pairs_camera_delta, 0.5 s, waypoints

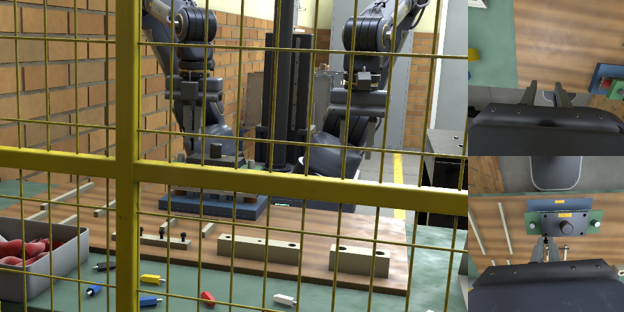R -86 -44 1231, -4 98 20, 98 8 -19, 9. L 237 -8 1148, -4 98 20, -97 -9 25, 37. Base. Camera 376, 4 -98 -20

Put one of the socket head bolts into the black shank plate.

R: position x=-1 y=+13 z=+2 grip=-9 | L: position x=+0 y=+0 z=+0 | base forward=+0 left=+0 turn_left=+0.0
